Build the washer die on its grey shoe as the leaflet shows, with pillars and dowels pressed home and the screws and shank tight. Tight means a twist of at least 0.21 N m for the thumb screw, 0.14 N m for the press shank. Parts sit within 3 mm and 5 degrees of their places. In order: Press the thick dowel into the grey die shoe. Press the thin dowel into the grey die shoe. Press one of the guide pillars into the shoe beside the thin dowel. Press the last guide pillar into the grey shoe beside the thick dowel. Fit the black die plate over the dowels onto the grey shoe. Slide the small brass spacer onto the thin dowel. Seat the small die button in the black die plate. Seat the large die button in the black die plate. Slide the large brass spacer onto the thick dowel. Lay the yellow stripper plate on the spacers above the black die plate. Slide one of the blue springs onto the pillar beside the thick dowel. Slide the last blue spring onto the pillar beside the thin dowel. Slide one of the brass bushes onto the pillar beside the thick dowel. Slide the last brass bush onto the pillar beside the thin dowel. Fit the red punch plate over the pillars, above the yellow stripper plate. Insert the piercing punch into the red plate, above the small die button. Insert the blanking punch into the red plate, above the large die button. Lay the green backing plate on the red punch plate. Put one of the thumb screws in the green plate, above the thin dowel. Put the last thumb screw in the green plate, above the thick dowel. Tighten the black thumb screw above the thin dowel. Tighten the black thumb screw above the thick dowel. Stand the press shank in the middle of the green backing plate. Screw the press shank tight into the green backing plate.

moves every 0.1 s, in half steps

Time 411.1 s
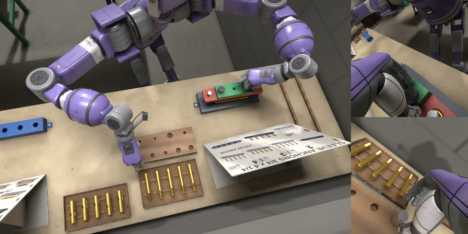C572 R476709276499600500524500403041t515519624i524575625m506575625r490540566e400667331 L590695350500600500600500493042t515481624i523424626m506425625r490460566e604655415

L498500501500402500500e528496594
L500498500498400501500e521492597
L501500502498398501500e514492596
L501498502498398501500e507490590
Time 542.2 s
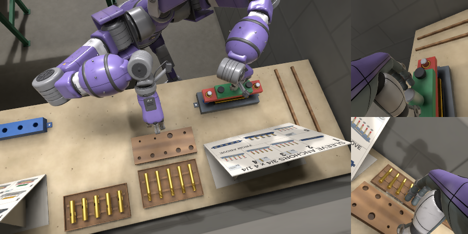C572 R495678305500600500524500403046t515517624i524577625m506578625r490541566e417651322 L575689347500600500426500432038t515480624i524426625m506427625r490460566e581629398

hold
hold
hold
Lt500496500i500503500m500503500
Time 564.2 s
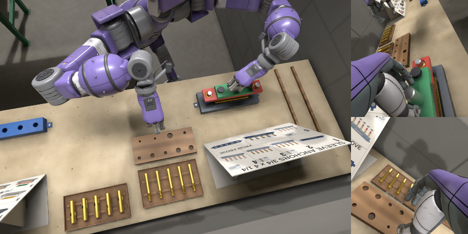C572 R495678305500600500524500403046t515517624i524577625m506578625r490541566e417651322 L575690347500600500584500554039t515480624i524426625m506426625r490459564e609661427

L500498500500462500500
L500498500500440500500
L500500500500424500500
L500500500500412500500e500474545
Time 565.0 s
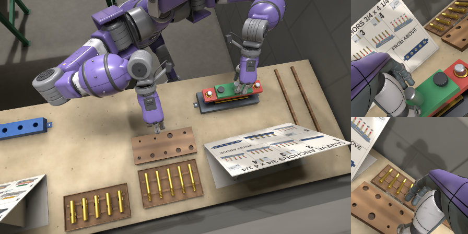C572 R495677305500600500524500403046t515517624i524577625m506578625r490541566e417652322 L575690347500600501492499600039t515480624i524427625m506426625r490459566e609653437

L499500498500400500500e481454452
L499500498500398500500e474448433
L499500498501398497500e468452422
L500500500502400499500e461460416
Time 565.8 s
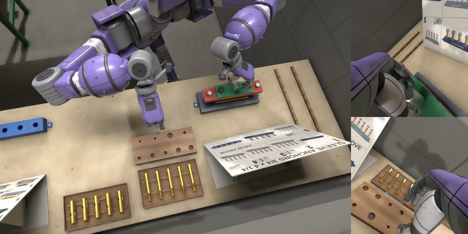C572 R495678305500600500524500403046t515517624i524577625m506578625r490541566e417651322 L575690347500600499400500499039t515480624i524427625m506426625r490459566e595638409

L500502500502404499500e440460446
L500500500502408499500e440458455
L498498501502418499500e449468464
L498500501500436500500e460478475
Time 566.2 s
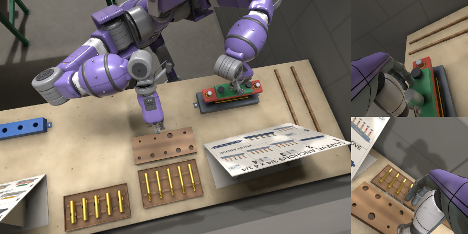C572 R495678305500600500524500403046t515517624i524577625m506578625r490541566e417651322 L575690348500600500416500446039t515480624i524427625m506426625r490459566e584630400

L500502500500458500500e475488484
L500500500500480500500e486494492
hold
hold
L500500500500500500500
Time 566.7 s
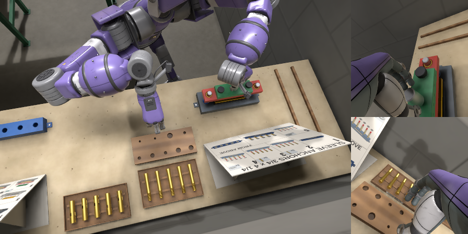C572 R495678305500600500524500403046t515517624i524577625m506578625r490541566e417651322 L575690348500600500428500430039t515480624i524427625m506426625r490459566e580628398

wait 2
Lt500497500i500503500m500503500
Lt500491500i500508500m500509500
Lt500489500i500510500m500511500
Lt500490500i500511500m500512500
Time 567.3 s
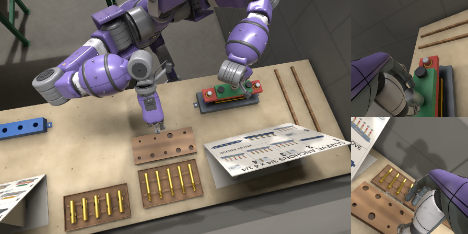C572 R495678305500600500524500403046t515517624i524577625m506578625r490541566e417651322 L575690348500600500428500430027t515474624i524432625m506432625r490459566e580629398

Lt500501500i500498500m500499500
L502500499t500497499i500497500m500498499r500500499
Lt501492497i499500499m500500498r500500497
L500500500t501490497i499503499m500503498
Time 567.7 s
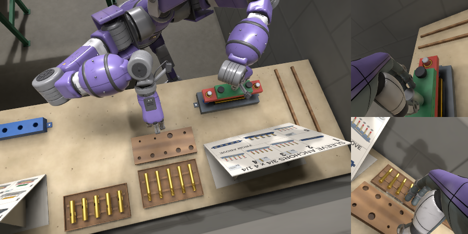C572 R495678305500600500524500403046t515517624i524577625m506578625r490541566e417651322 L575690347500600500428500430022t515472624i524434625m506436624r490459565e580629398

Lt501488497i499506499m500505499r500500497
Lr500500497
L503498501500504500500
L501498502500514500500m500504499r500500497
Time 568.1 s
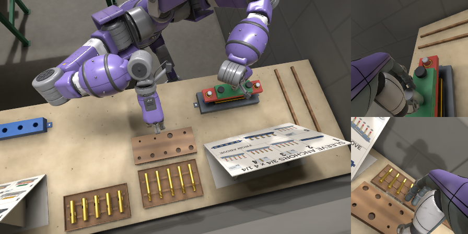C572 R495678305500600500524500403046t515517624i524577625m506578625r490541566e417651322 L575690347500600501428500431019t515471624i523437625m506438624r490459561e580629398

L501500502500526500500i500503499
L501498502500542500500r500499497
L503498501500554500500
L503500501500564500500
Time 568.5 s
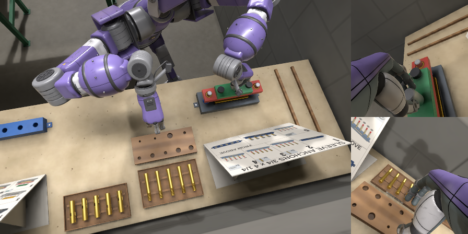C572 R495678305500600500524500403046t515517624i524577625m506578625r490541566e417651322 L575690347500600501414501448019t516471624i523437625m506438625r490459558e583628401

L501500502500566500500r500499499e524492540
L501500502500570500500e526494546
L500500500501570502500e535506546
L501500502501570502500e548526546
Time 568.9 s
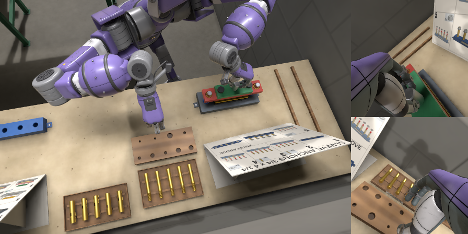C572 R495678305500600500524500403046t515517624i524577625m506578625r490541566e417651322 L575690347501600501400501493018t516471624i523437625m506438625r490458557e588627409

L503500501500570500500t499488497i499505499m500505498r499499499e557546547
L501500502498572501500e557554548
L500500500498570501500e554558550
L502502499500570500500e547556550
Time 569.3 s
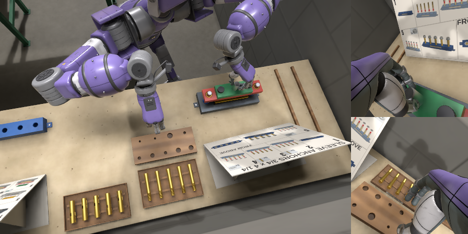C572 R495677305500600500524500403046t515517624i524577625m506578625r490541566e417651323 L575690347500600500412500547018t516470624i523437625m506438625r489457556e599637419

L502502499500570500500e541558551
L502500499501570502500e534550553
L503500501501570502500e527542554
L503500501500568500500e520534552
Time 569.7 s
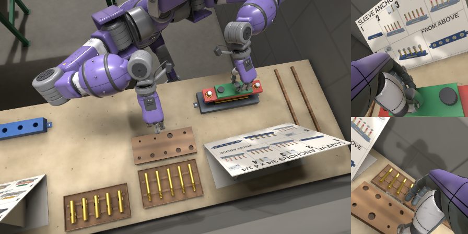C572 R495678305500600500524500403046t515517624i524577625m506578625r490541566e417651322 L575690347500600501445500584018t516470624i523437625m506438625r489457556e606647429

L502500499498570501500e516530547
L502500499499568503500
L502502499501570502500
L502502499501570502500t498488497
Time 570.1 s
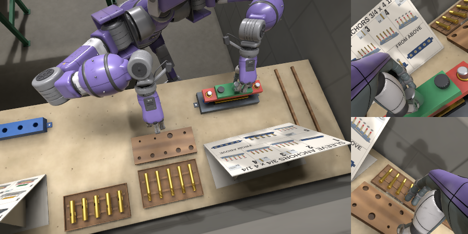C572 R495678305500600500524500403046t515517624i524577625m506578625r490541566e417651322 L575690347501600500491500600018t516470624i523437625m506438624r489457556e609653437

L502502499501570502500
L502500499499570503500
L500500500500572500500e502516489
L500502500500572500500e500514478
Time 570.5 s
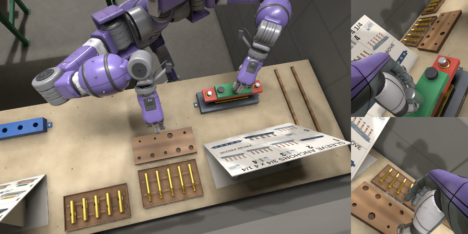C572 R495678305500600500524500403046t515517624i524577625m506578625r490541566e417651322 L575690347500600500533500594018t516470624i523436625m506438625r489457556e610658437

L500502500501570502500e499514470
L500502500501564502500
L500502500501556502500
L500500500500544500500
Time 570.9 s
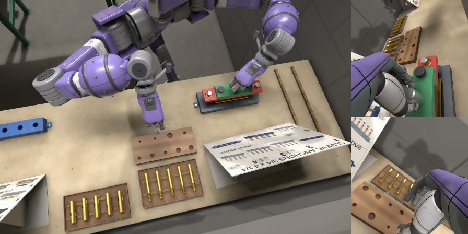C572 R495678305500600500524500403046t515517624i524577625m506578625r490541566e417652322 L575690347500600500576500565018t515470624i523437625m506437625r489457556e610661430

L500500500500530500500
L500500500500516500500
hold
hold
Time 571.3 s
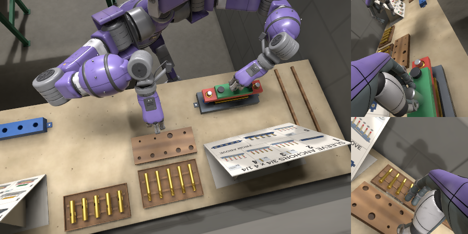C572 R495678305500600500524500403046t515517624i524577625m506578625r490541566e417652322 L575690347500600499585500553018t515470624i523437625m506437625r489457556e609662427

Lt499490497i500505499
Lt499496499i500502499m500502499
Lt500501500i500499500m500499500
Lt500501500
Lt500501500i500498500m500498500
Lt500502500i500498500m500498500
Lt500504500i500496500m500496500
Lt500508500i500492500m500492500r500502504
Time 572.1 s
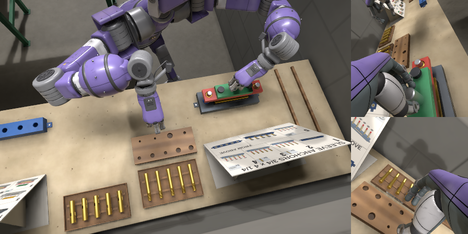C572 R495678305500600500524500403046t515517624i524577625m506578625r490541566e417652322 L575690347500600500585500553025t515473624i524433625m506434625r489457556e609661427

Lr501503506
Lr501503507
Lr500501506
Lr500500504
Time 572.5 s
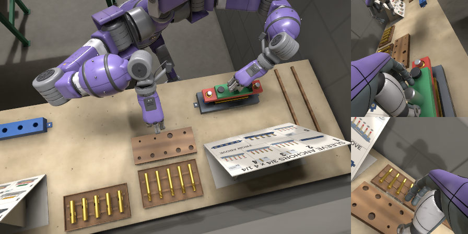C572 R495678305500600500524500403046t515517624i524577625m506578625r490541566e417652322 L575690347500600500585500553038t515480624i524426625m506427625r490460563e609661427

hold
L500500500500488500500r500500501
L502500499502472499500
L502500499502450499500e504486537
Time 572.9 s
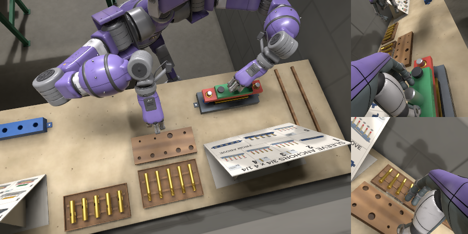C572 R495678305500600500524500403046t515517624i524577625m506578625r490541566e417652322 L575690347500600500580500561039t515480624i524426625m506427625r490460566e609661429

Re500494500 L500500500500430500500e501480547
L498498501498416501500e502476549
L498498501498408501500
L500502500500404500500
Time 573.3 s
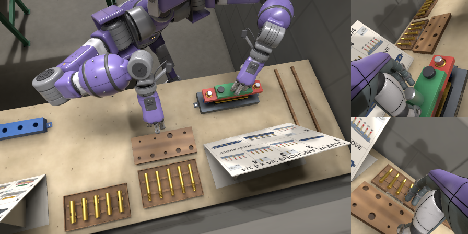C572 R495678305500600500524500403046t515517624i524577625m506578625r490541566e417651322 L575691347500600500535500594039t515480624i524426625m506427625r490460566e610657437

L500498500500400500500
L500500500500400500500
L500500500500400500500e484458459
L499500498500402500500e477452442
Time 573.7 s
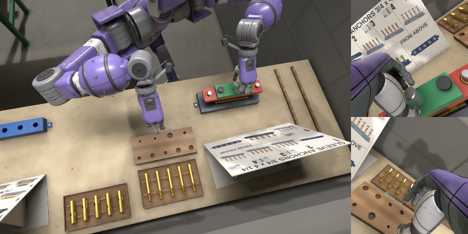C572 R495678305500600500524500403046t515517624i524577625m506578625r490541566e417651322 L575690347500600500475500597039t515480624i524426625m506427625r490460566e608650434

L499498498499398498500e472452427
L500500500501400497500e464458419
L500500500502398499500e458462415
L500502500502400499500e454470415
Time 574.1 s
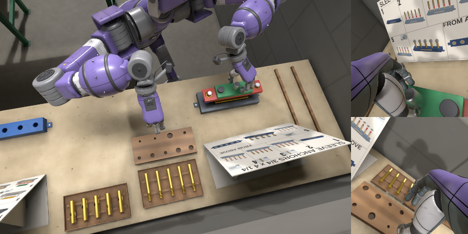C572 R495678305500600500524500403046t515517624i524577625m506578625r490541566e417652322 L576690347500600500418500558039t515480624i524426625m506427625r490460566e601641419

L498500501502400499500e453476417
L498502501502400499500e446468429
L498500501502400499500e439458438
L497500499502406499500e438456451
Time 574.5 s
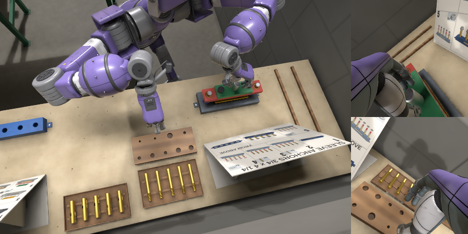C572 R495678305500600500524500403046t515517624i524577625m506578625r490541566e417651322 L576691347500600500402500481039t515480624i524426625m506427625r490460566e591634405

L497498499502412499500e445468457
L500500500502428499500e462484468
L500500500500446500500e470486479
L500500500500470500500e479486491
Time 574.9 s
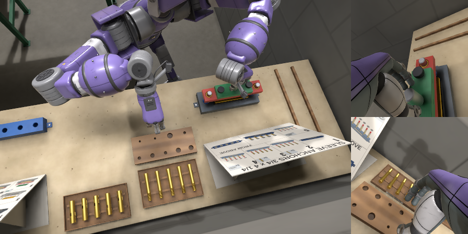C572 R495678305500600500524500403046t515517624i524577625m506578625r490541566e417651322 L575690347500600501422500437039t515480624i524426625m506427625r490460566e582630398

L500498500500488500500e488492496
hold
hold
Lt500499500
Lt500493500i500506500m500506500
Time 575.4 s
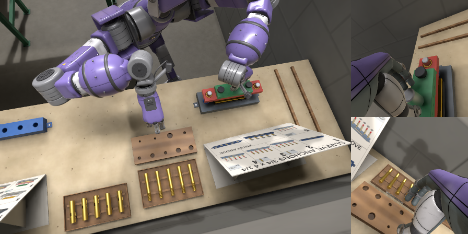C572 R495678305500600500524500403046t515517624i524577625m506578625r490541566e417651322 L575690347500600500428500430039t515480624i524426625m506427625r490460566e580628398

Lt500488500i500511500m500511500
Lt500488500i500511500m500511500
Lt500498500i500503500m500502500
Lt501497498i500498499r500500499
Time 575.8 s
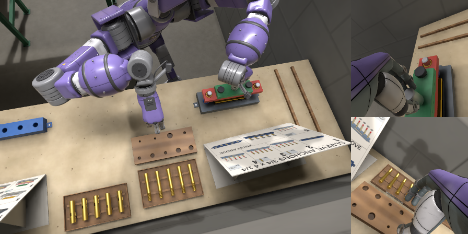C572 R495678305500600500524500403046t515517624i524577625m506578625r490541566e417651322 L575690347500600500428500430020t515472625i524437625m506437625r490460566e580628398

Lt501492497i499499499m500500498r500500497
Lt501489497i499502499m500503498
Lr500500497
Lt501489497i500504499m500504499r500500497
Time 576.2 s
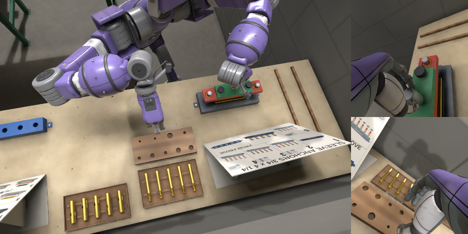C572 R495678305500600500524500403046t515517624i524577625m506578625r490541566e417651322 L575690347500600500428500430020t515471624i523436624m506436624r490460563e580629398

Lt501489497
L501500502500508500500r500499497
L501500502500520500500
L501498502500534500500r500499497
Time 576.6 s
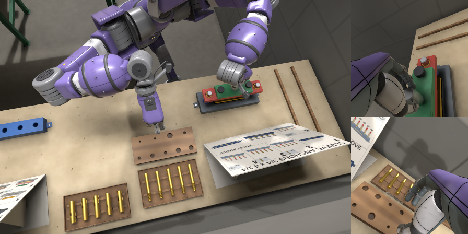C572 R495678305500600500524500403046t515517624i524577625m506578625r490541566e417651322 L575690347500600500424500435019t516470624i523437624m506437624r490459559e581628398

L501498502500548500500
L503500501500558500500r500499498
L503500501500566500500e523490538
L503500501500570500500e526492544
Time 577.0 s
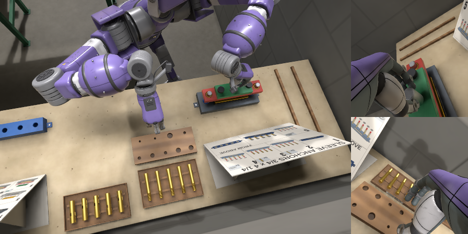C572 R495678305500600500524500403046t515517624i524577625m506578625r490541566e417651322 L575690347500600501407500462019t516470624i523437624m506437624r490458557e584627404

L503500501500572500500e535502546
L503500501500572500500t499489497r500499499e546524546
L503500501500572500500e551534549
L503500501500570500500e553546548
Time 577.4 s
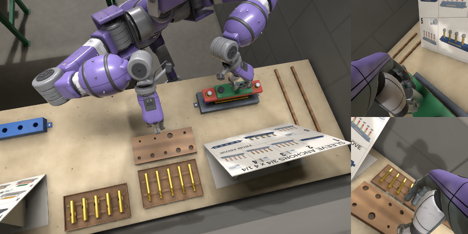C572 R495678305500600500524500403046t515517624i524577625m506578625r490541566e417652322 L575690347500600501402500518019t516470624i523437624m506437624r490457556e592630413

L503500501500570500500e555556547
L503500501499570503500e550556551
L503500501499570503500e546558553
L503500501500572500500e540554553
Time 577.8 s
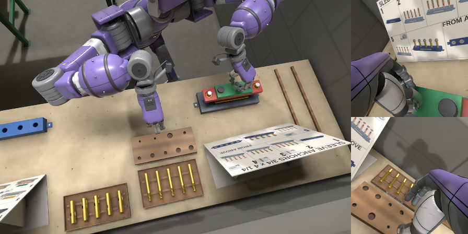C572 R495678305500600500524500403046t515517624i524577625m506578625r490541566e417651322 L575690347500600501422500562018t516470624i523436624m506437624r490457555e602641423

L502500499500572500500
L502500499500570500500
L503500501498570501500
L503500501498570501500
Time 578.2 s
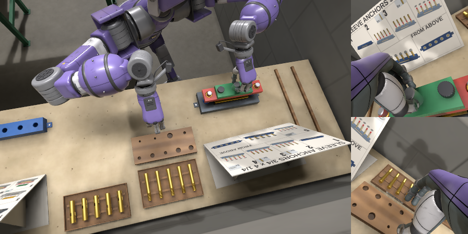C572 R495678305500600500524500403046t515517624i524577625m506578625r490541566e416651323 L575690347501600501461500592018t516470624i523436624m506437624r490457555e608649432

L502500499499570503500
L502500499501570502500
L503498501500572500500t498490497i499504499m500504499e505520517
L502500499498572501500e503516507
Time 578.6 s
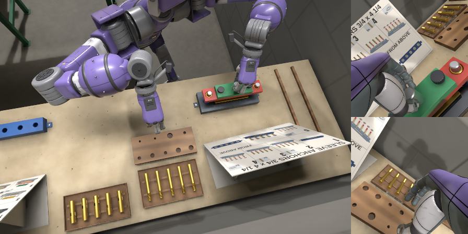C572 R495678305500600500524500403046t515517624i524577625m506578625r490541566e417651323 L575690347501600501510499600018t516469624i523436624m506436624r490457555e609655438

L502500499498570501500
L502500499501570502500
L502500499501570502500
L502500499500566500500
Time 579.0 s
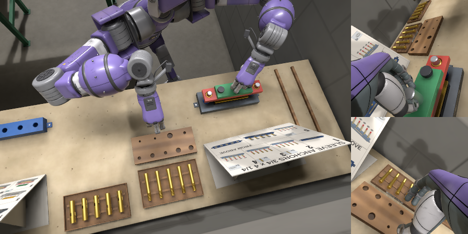C572 R495678305500600500524500403046t515517624i524577625m506578625r490541566e417651322 L575690347500600500551500586018t516469624i523436624m506436624r490457555e610659435

L500500500500562500500
L500500500500554500500
L500500500500540500500t498491498e495502472
L500500500500524500500t498494499i500503500m500503499e496496484
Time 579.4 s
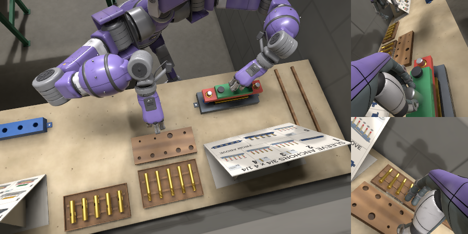C572 R495678305500600500524500403046t515517624i524577625m506578625r490541566e417651322 L575690347500600499582500557018t515469624i523436624m506436624r490457555e609661428

hold
hold
hold
Lt499494498
Lt500498500i500501500m500502500
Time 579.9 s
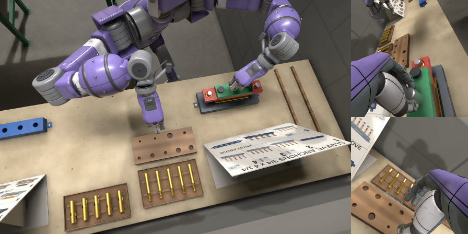C572 R495678305500600500524500403046t515517624i524577625m506578625r490541566e417651322 L575690347500600500585500553019t515469624i524436625m506436625r490457555e609661427

Lt500501500i500499500m500499500
Lt500501500
Lt500502500i500498500m500498500
Lt500502500i500497500m500498500
Lt500504500i500496500m500496500
Lt500508500i500493500m500493500r500502504
Lr500501505
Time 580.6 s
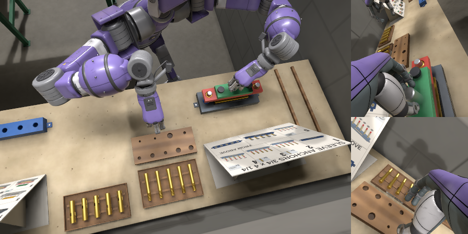C572 R495678305500600500524500403046t515517624i524577625m506578625r490541566e417651322 L575690347500600500585500553031t515476624i524430625m506430625r490458556e609661427

Lr500500506
Lr500501506
hold
Lr500501503
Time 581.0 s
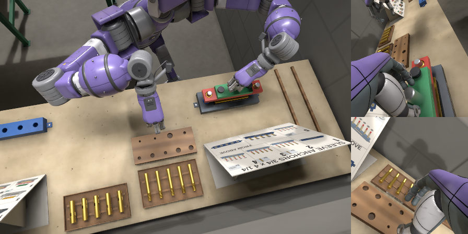C572 R495678305500600500524500403046t515517624i524577625m506578625r490541566e417651322 L575690347500600500585500553038t514480624i524426625m506427625r490459564e609661427

L500500500500488500500
L500500500500472500500r500500501
L500500500500450500500
L500500500500432500500
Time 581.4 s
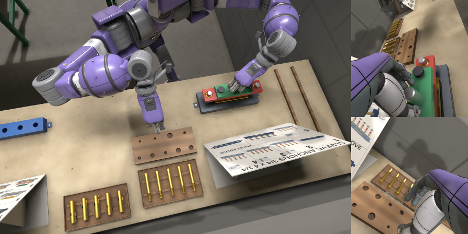C572 R495678305500600500524500403046t515517624i524577625m506578625r490541566e417651322 L575691347500600500573500568039t514480624i524426625m506426625r490459566e610660431

L500500500500416500500
L500500500500406500500e497468537
L498498501500402500500
L498498501498400501500
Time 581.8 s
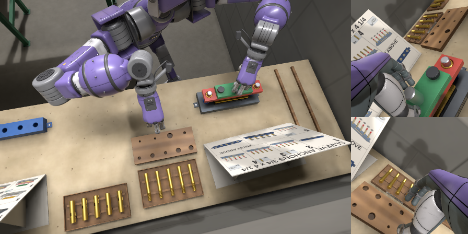C572 R495678305500600500524500403046t515517624i524577625m506578625r490541566e417651322 L575691347501600501518499598039t515480624i524426625m506426625r490459566e609655438

L499500498498402501500
L499500498500400500500
L499500498500400500500e477452440
L499500498500398500500e470448428
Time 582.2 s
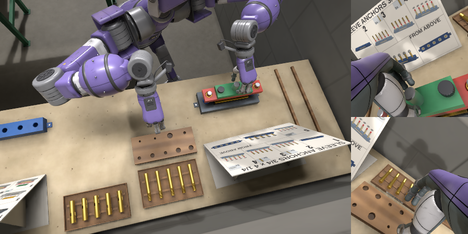C572 R495678305500600500524500403046t515517624i524577625m506578625r490541566e417651322 L575691347500600500459500591039t515480624i524426625m506426625r490459566e607647431

L499498498502400499500e464454418
L500500500502400499500e458462413
L500502500502400499500e454470415
L500500500502400499500e453476417
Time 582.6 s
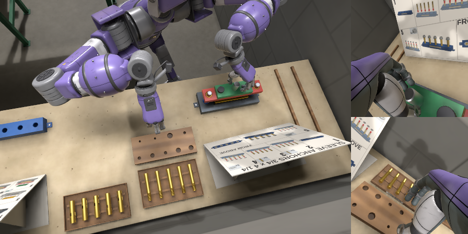C572 R495678305500600500524500403046t515517624i524577625m506578625r490541566e417651322 L575691347499600499406500534039t515480624i524426625m506426625r490459566e599639415

L497500499502400499500e446468429
L498502501502400499500e437460439
L498500501502406499500e442464450
L500498500502414499500e447470458
